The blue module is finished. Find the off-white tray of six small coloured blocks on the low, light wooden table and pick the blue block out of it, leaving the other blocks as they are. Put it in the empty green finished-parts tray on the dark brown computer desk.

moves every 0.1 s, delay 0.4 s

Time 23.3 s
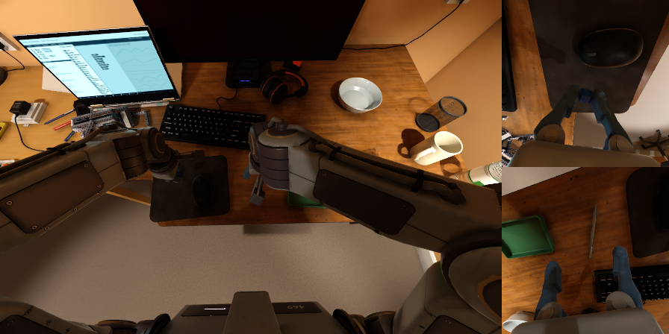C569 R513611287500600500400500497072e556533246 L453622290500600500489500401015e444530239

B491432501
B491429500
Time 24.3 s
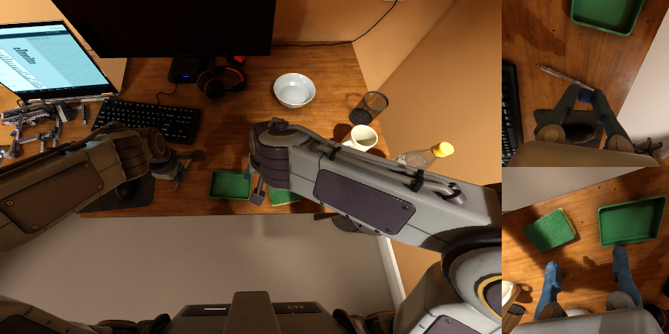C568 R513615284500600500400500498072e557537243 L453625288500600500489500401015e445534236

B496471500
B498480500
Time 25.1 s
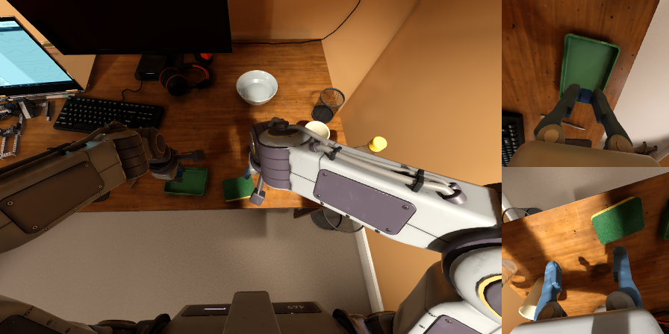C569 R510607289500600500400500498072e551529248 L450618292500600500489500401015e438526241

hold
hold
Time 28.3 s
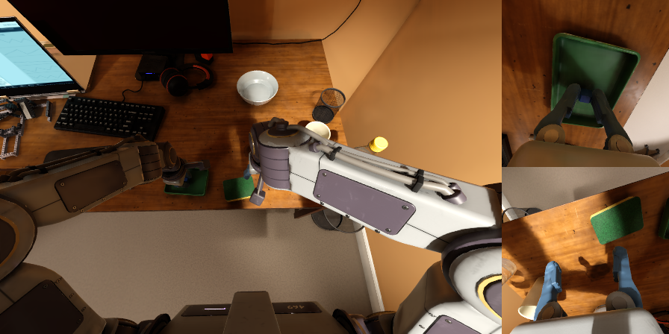C569 R509611287500600500400500498072e550533246 L448637291500600500489500401015e437537248

hold
hold
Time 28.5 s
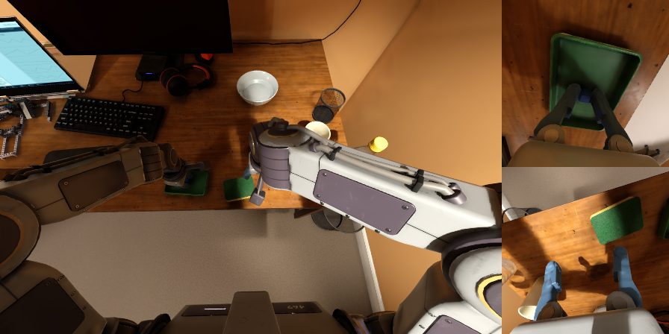C569 R509611287500600500400500498072e550533246 L449638291500600500488500401015e437538249

hold
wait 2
L500500500500500500514
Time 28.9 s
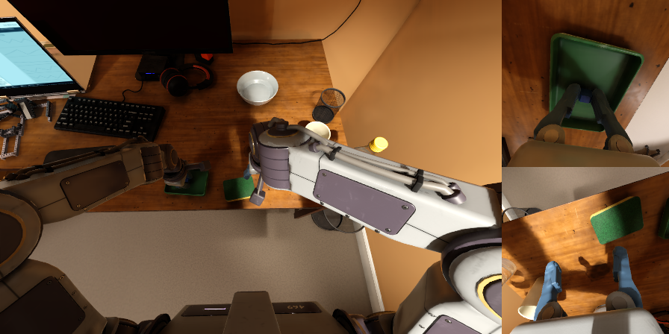C569 R509611287500600500400500498072e550533246 L449638291500600500488500401015e437538249

L500500500500500500512
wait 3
L500499500
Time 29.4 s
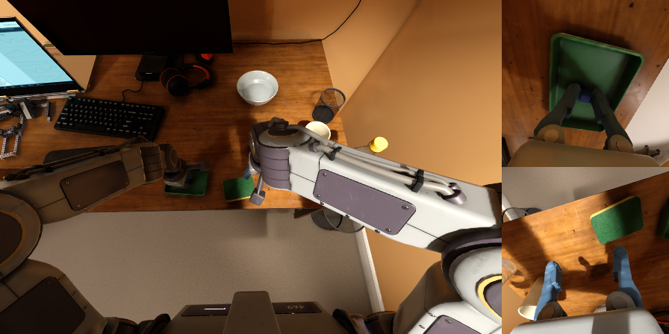C569 R509611287500600500400500498072e550533246 L449638291500600500488500401020e437538249

L500496500
L500490500
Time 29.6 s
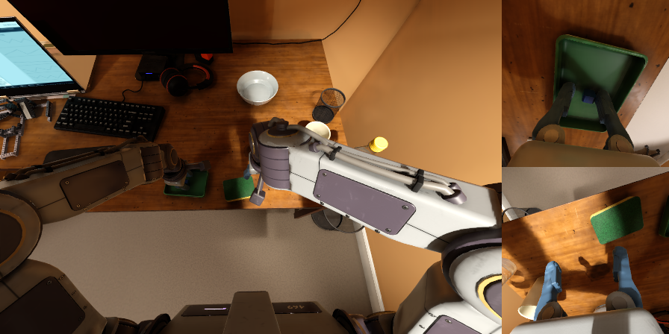C569 R509611287500600500400500498072e550533246 L449638291500600500488500401026e437538249

L500484500
L499478500
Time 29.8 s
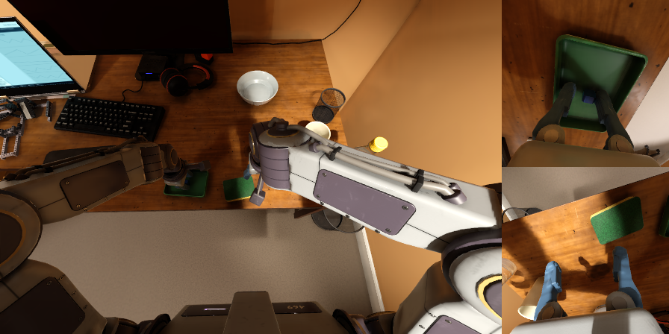C569 R509611287500600500400500498072e550533246 L449638291500600500488500401027e437538249

L499474499500500500513
L499469500
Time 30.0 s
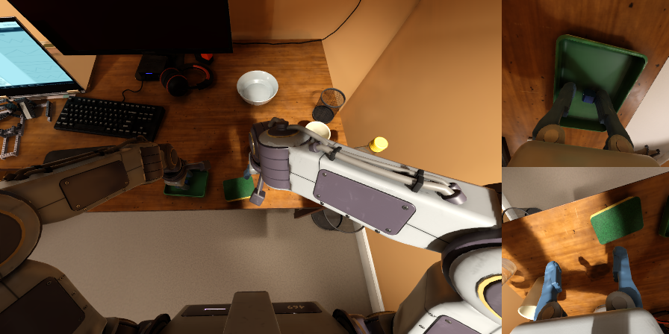C569 R509611287500600500400500498072e550533246 L449637291500600500488500401027e437537248

L499465500500500500527
L500463501
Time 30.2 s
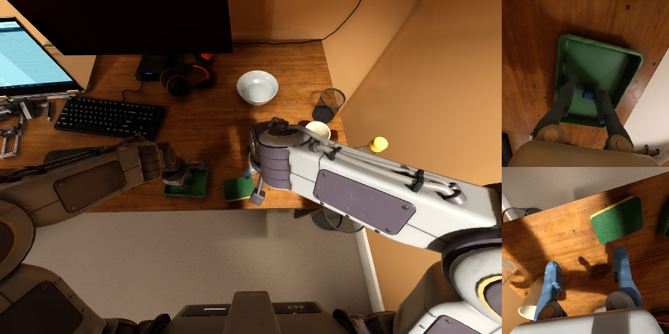C569 R509611287500600500400500498072e550533246 L449634291500600500488500401027e437535246

L500463501499500500528
L501467501
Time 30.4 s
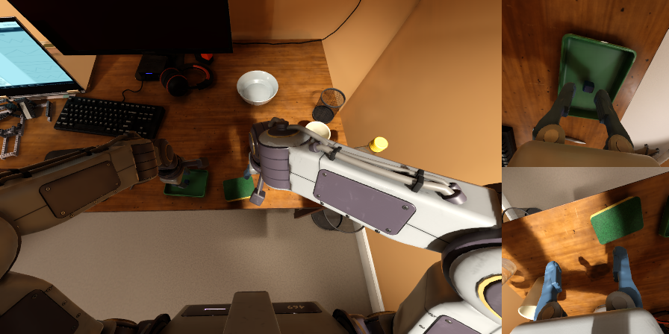C569 R509611287500600500400500498072e550533246 L448630291500600501488501401027e437533243

L501472501499500500513
L501479500500500500500
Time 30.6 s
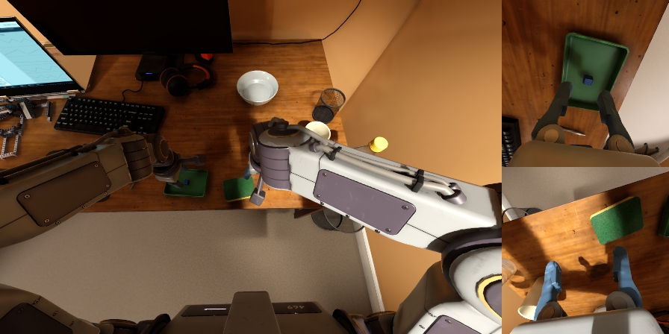C569 R509611287500600500400500498072e550533246 L448624291500600501488501401045e437531239

L500484500
L500490499
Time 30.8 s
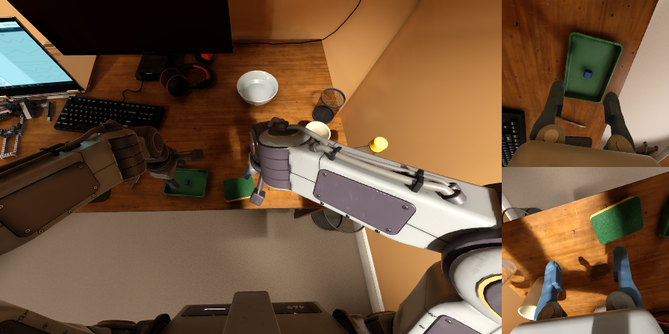C569 R509611287500600500400500498072e550533246 L448617291500600501488501401063e437529236

hold
hold
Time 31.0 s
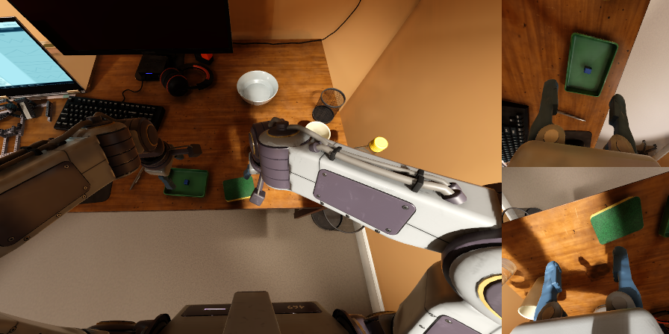C569 R509611287500600500400500498072e550533246 L448613291500600500488500401071e438528235

hold
hold
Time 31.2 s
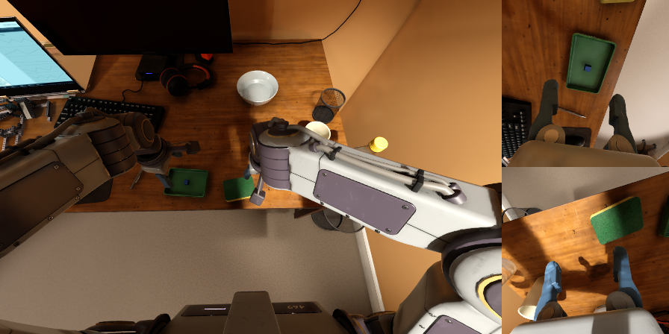C569 R509611287500600500400500498072e550533246 L448610291500600501488501401071e438527233

hold
hold
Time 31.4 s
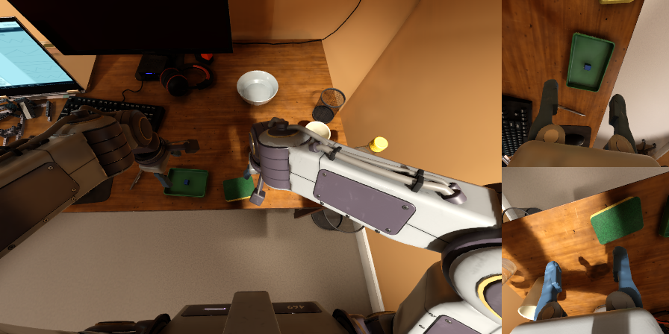C569 R509611287500600500400500498072e550533246 L448609291500600500488500401071e438527233

hold
hold
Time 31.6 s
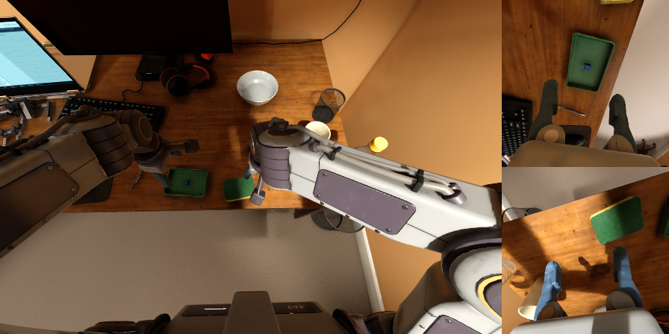C569 R509611287500600500400500498072e550533246 L448609291500600500488500401071e438527233

done
